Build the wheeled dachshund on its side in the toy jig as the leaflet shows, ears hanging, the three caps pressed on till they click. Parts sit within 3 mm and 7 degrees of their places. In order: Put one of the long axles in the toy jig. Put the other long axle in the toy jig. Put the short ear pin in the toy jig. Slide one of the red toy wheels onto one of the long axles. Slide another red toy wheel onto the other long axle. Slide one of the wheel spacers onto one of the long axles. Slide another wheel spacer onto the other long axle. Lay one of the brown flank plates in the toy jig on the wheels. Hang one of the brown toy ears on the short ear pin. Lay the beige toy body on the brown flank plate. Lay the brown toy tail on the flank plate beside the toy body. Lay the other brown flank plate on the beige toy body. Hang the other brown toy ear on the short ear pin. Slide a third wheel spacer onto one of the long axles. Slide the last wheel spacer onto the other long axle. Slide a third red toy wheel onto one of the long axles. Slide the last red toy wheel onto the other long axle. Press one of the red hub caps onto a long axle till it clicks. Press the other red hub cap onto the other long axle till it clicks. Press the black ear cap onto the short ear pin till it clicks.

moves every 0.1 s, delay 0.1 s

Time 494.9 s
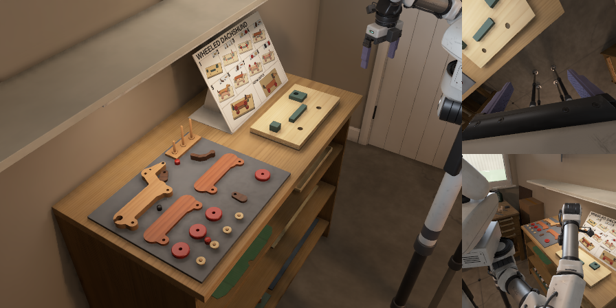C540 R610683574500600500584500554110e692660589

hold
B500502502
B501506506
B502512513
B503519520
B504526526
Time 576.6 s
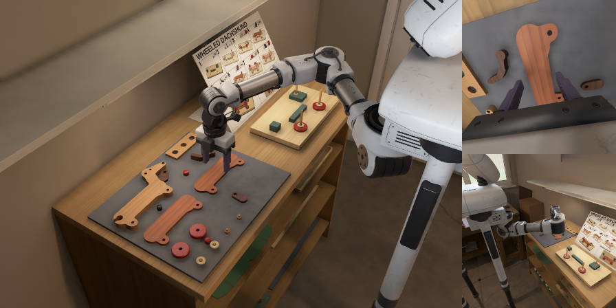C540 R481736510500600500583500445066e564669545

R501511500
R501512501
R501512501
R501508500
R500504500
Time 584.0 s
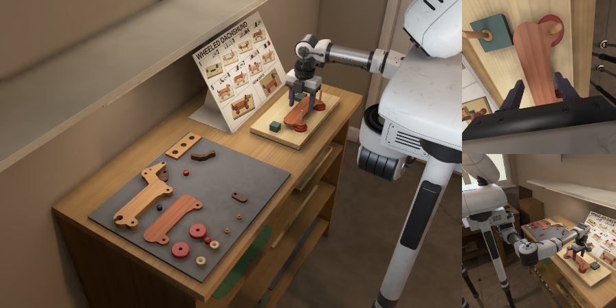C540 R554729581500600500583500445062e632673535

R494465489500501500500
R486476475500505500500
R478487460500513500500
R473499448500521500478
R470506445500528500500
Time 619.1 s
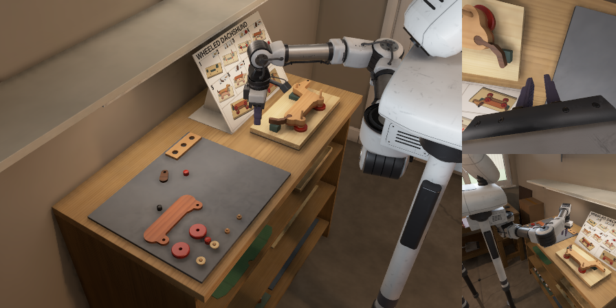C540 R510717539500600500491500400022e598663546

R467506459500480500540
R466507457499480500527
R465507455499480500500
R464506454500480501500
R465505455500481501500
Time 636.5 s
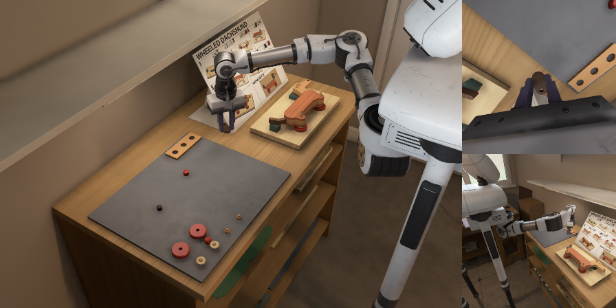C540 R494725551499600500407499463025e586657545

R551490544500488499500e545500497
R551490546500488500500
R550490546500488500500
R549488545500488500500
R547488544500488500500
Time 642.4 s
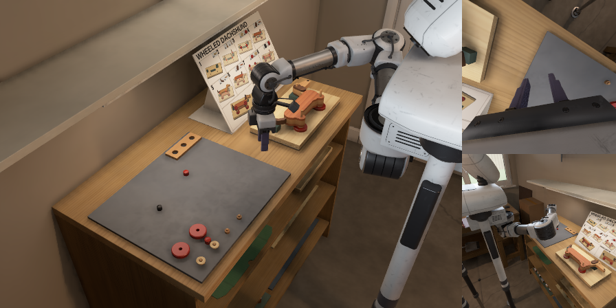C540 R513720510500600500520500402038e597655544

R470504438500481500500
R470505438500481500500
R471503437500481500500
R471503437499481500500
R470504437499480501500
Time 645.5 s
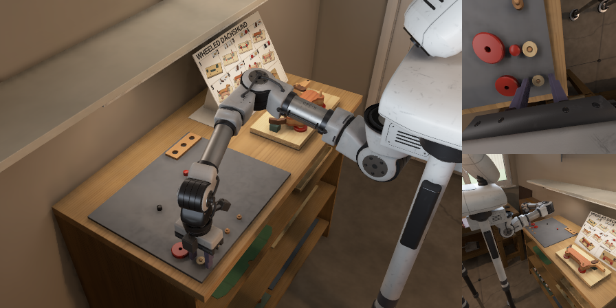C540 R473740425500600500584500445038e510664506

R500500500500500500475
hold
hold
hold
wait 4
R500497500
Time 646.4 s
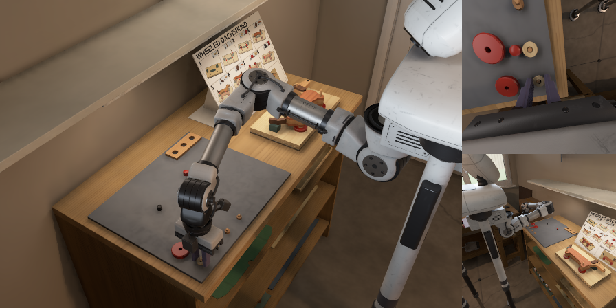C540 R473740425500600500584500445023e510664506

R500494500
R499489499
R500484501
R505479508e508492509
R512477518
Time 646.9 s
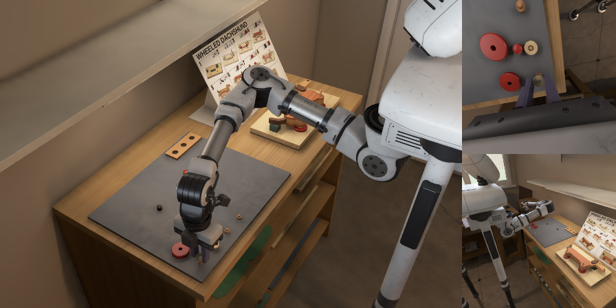C540 R473734426500600500584500445023e512661507

R520480533
R527485547500500500500
R531490555
R533492558
R533493559
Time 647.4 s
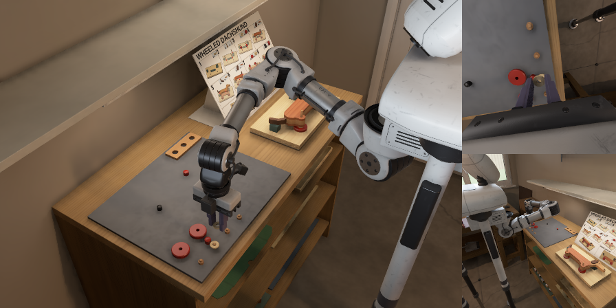C540 R485727446499600500584500445023e526657522

R532493560
R532493559
R533492558
R533491559e573507524
R532491560
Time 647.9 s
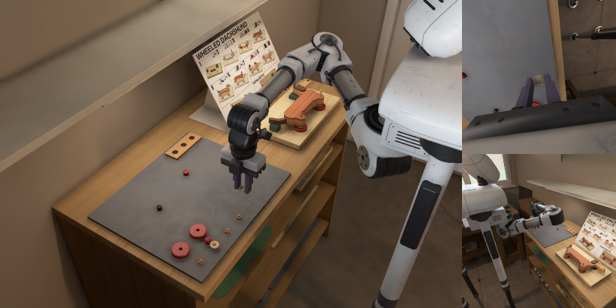C540 R502723475500600500584500445023e559656541

R533491560
R534491558
R533490558
R532489558
R532489559
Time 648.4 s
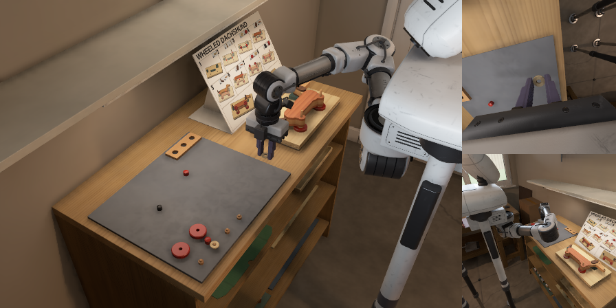C540 R521717507500600500584500445023e604662544

R534491559
R535491558
R535490558
R534491559
R533493559
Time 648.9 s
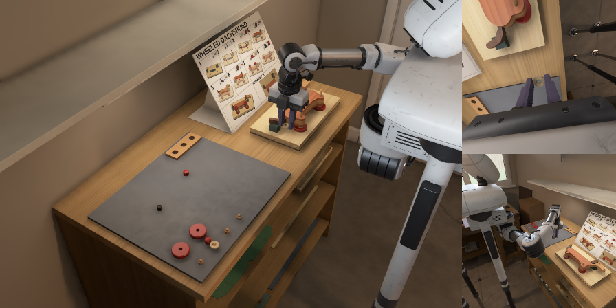C540 R537713534500600500584500445023e625666538

R529495555
R525497549e516489488
R520502539e511486490
R516506530
R509511516
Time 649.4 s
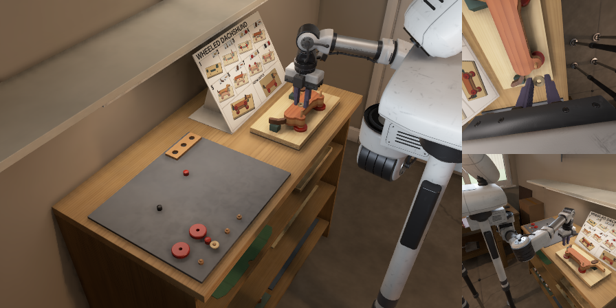C540 R550711558500600500584500445023e635664531

R503512506
R500510500
R500506499
hold
R500501500
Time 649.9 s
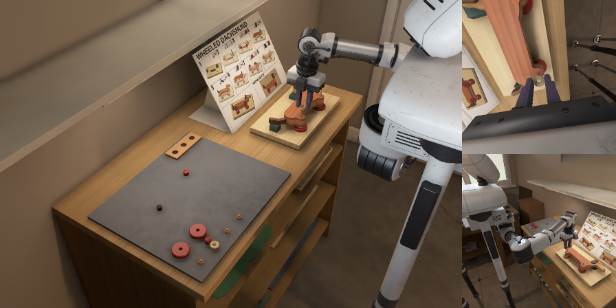C540 R552716560500600500584500445023e637667531

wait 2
R500504500
R500507501
R499508501
R499507501
R499507500
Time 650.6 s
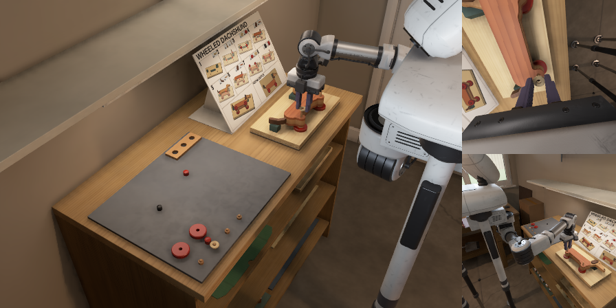C540 R552718561500600500584500445023e637668531

R499509500
R499512501
R500515501
R500512500
R500507500
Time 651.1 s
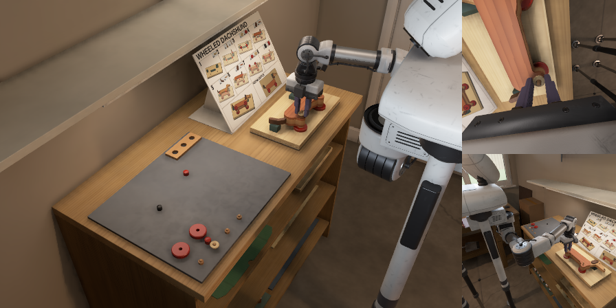C540 R551724561500600500584500445023e637671532

R500502500
hold
hold
R500501500500500500515
R500501500500500500511
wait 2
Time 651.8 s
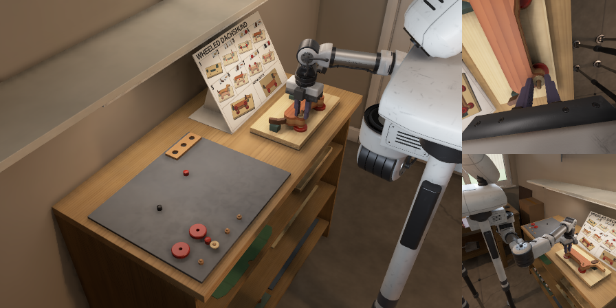C540 R551725561500600500584500445023e637671532

hold
hold
R500498500
R500493500
R499485496
R496477490
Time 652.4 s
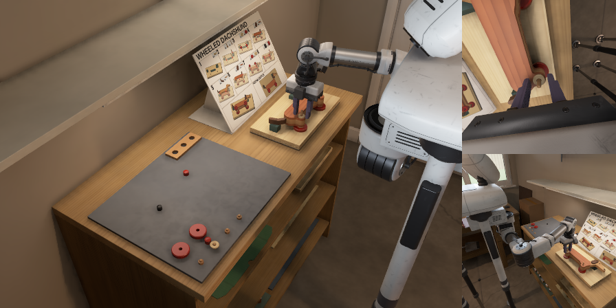C540 R551723561500600500584500445034e637671531

R490478478500498500500
R482486465500495500500
R475495453500490500504
R470501446499486500500
R468504442499484500500
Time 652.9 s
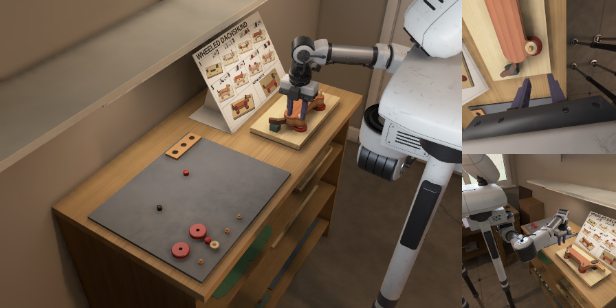C540 R543716545500600500588500453034e634666533

R466506441500484500500
R466507441500483500500
R465506442499483500500
R465506442499483500500
R464506442500483500500
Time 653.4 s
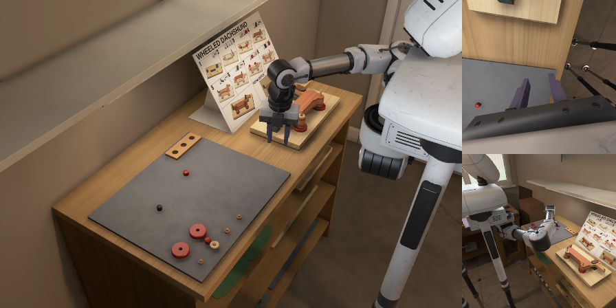C540 R526719515500600500598500481038e615664542

R465507441500483501500
R466507440499483501500
R467507441499483500500
R467505443500484500500
R466504444500484500500
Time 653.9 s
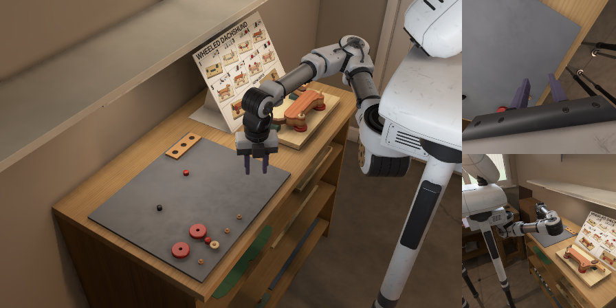C540 R507723483501600501599499513038e572660545

R466503441499483501500
R466504440499483501500
R467504440499483500500
R469504442500486500500
R472504445500490501500
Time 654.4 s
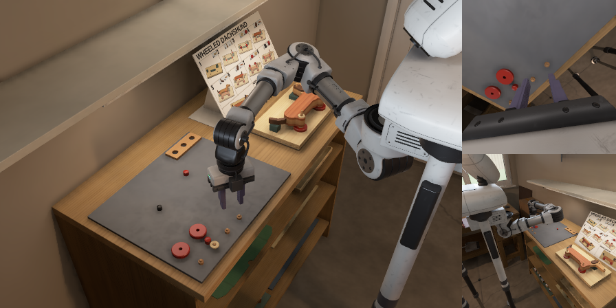C540 R490725453501600500591499541038e535660531

R476507454500495501500
R482512465
R489516478
R494517490
R498515498
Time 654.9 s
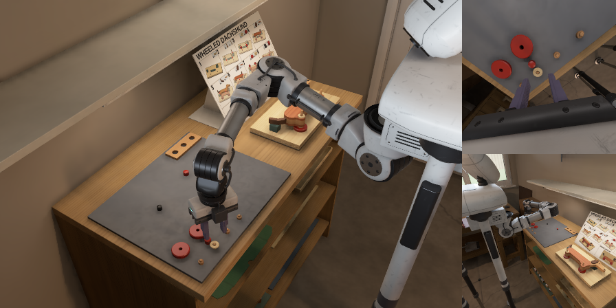C540 R482730438500600501590499545038e521662519

R499510501
R500505501
hold
hold
hold
R500504500
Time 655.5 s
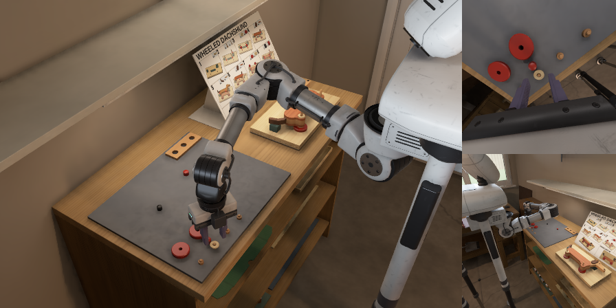C540 R481733438500600500590500544038e520664519

R500508500
R500510500
R500509500
R500510499
R500510499
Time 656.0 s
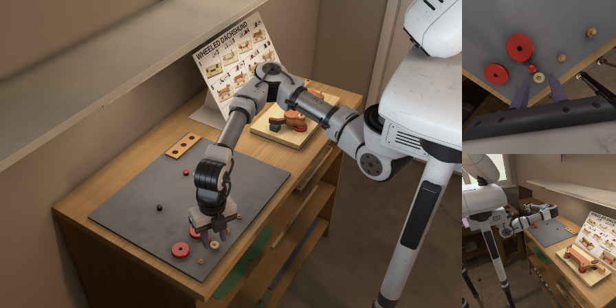C540 R481737438500600500590500545038e520666519

R499508500
R499504500
hold
hold
R500500500500500500475
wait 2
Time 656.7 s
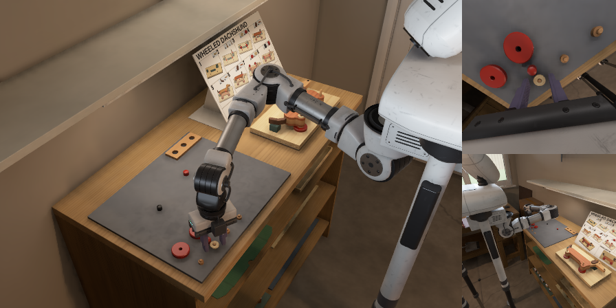C540 R481740438500600500590500545038e519668518

hold
hold
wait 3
R500498500
R500494500
R500489500
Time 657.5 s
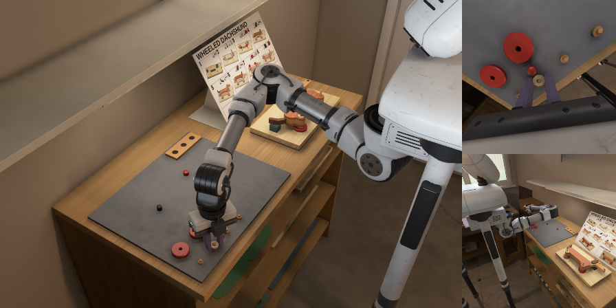C540 R481740438500600500590500544023e519667518

R501484501
R505479508
R510477520500501500500
R519480538500505500500
R529485552500509500500e551495541
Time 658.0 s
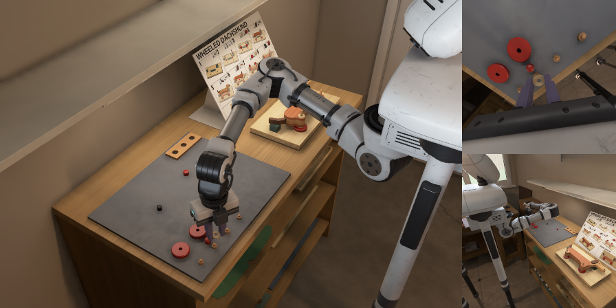C540 R484730443500600500590500544023e527662525

R536491559500512499500e562498544
R538493560500513499500
R537494559500513499500
R535494559500513499500
R533494560500513499500
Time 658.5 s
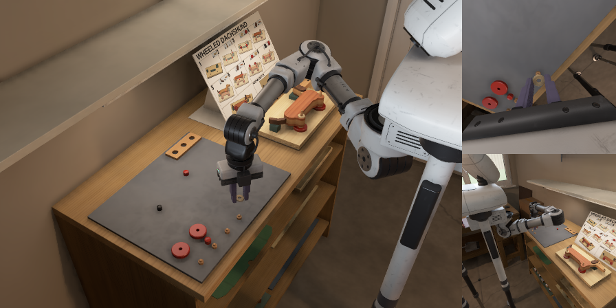C540 R500726469499600500597501526023e555661541

R532494561500513500500
R532492562501513500500
R532491563501513499500
R532492562500514499500
R532495561500514500500
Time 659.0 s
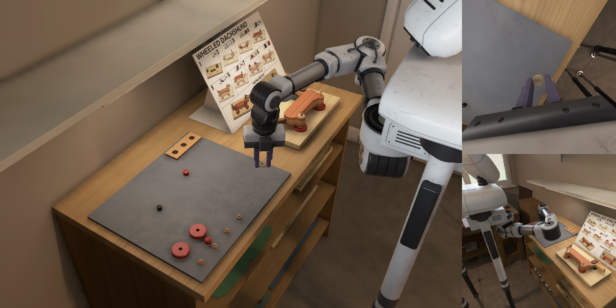C540 R517722499500600500600500504023e594662546

R534494561501513500500
R536492562501513499500
R537491561500513499500
R536491561500513500500
R536491561501513500500
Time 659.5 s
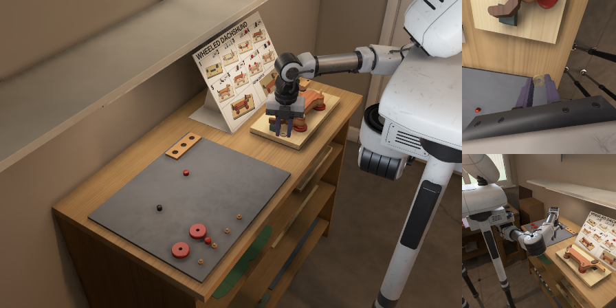C540 R535718530500600499598500480023e625665538

R536491561501514500500
R536490562501513499500
R535490563500513499500
R533490563500513499500
R532491562501513500500
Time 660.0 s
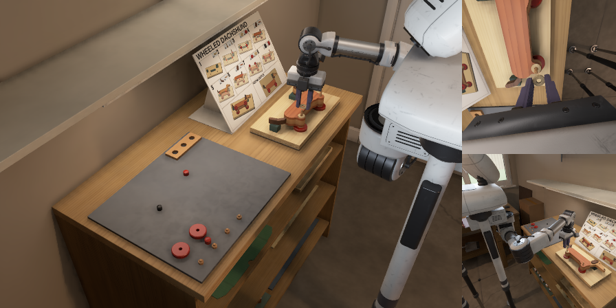C540 R555713564500600499590500456023e638665530

R531492558501510500500
R530494552501506500500
R523500541501503499500
R515506530
R507512516
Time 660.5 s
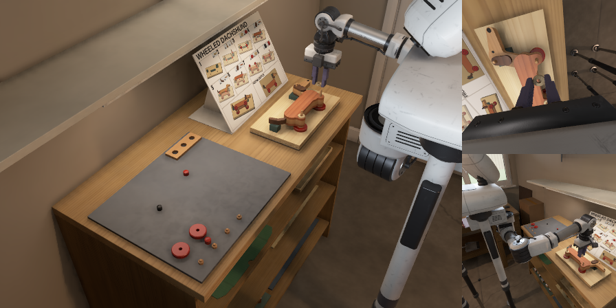C540 R570711589500600499583500445023e637666531

R502514506
R500511500
R500506499
hold
R500501500
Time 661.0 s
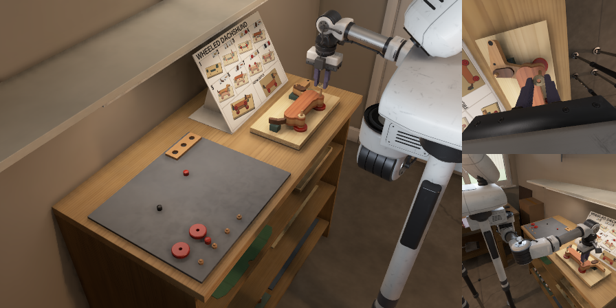C540 R571715592500600500583500445023e637668531

hold
hold
R500504500
R501508500
R501510500
R501508500
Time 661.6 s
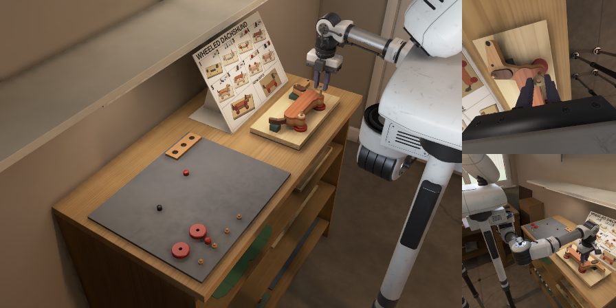C540 R572718592500600500583500445023e637669531

R501508500
R501509500
R501513499
R501515499
R500512500
